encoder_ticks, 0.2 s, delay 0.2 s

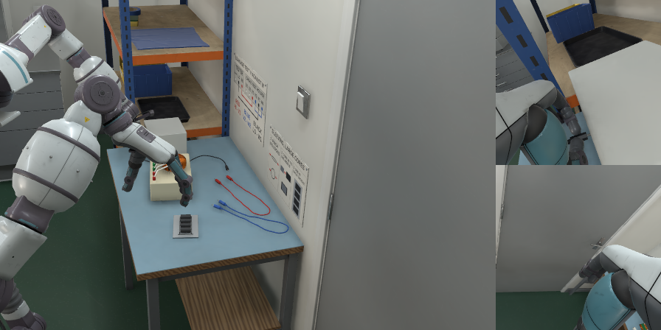R joints 79 32 -41 115 48 -113 53, 655 -111 1304, 0 0 -100, 100 0 0, 119, tips 21 -13 152, 30 130 154, 6 130 155. L joints 72 109 -116 98 42 -52 151, 145 913 848, 19 11 -97, 55 -83 1, 0, tips 24 -43 134, 28 -69 136, 9 -56 78. Torso joints 554. Base. Camera 1093 -1123 1974, -19 86 -48, 97 24 4
2943,2414,1581,3362,2599,758,2650,119,21,-13,152,30,130,154,6,130,155,2867,3285,732,3161,2531,1457,3768,0,24,-43,134,28,-69,136,9,-56,78,554,0,0,2048

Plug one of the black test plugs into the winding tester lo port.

2943,2414,1581,3361,2598,759,2649,119,21,-13,152,30,130,154,6,130,155,2882,3297,698,3178,2434,1493,3860,0,27,-58,128,30,-56,127,9,-56,78,555,0,0,2048
